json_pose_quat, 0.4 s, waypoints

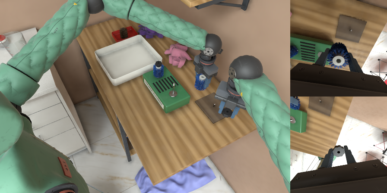R 690 -254 310, 1 0 -100, 30 -95 0, 34. L 840 -44 200, 0 0 -100, -27 -96 0, 57. Camera 191 -406 974, 40 48 -78, 74 -67 -4
{"right": {"position": [0.690, -0.254, 0.310], "rotation": [0.000, -0.988, -0.151, -0.003], "gripper": 0.034}, "left": {"position": [0.840, -0.044, 0.200], "rotation": [0.002, -0.991, 0.135, -0.002], "gripper": 0.057}}

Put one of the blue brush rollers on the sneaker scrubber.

{"right": {"rotation": [-0.001, -0.988, -0.151, -0.003], "gripper": 0.024}, "left": {"position": [0.783, 0.037, 0.222], "rotation": [0.002, -0.991, 0.135, -0.001], "gripper": 0.052}}
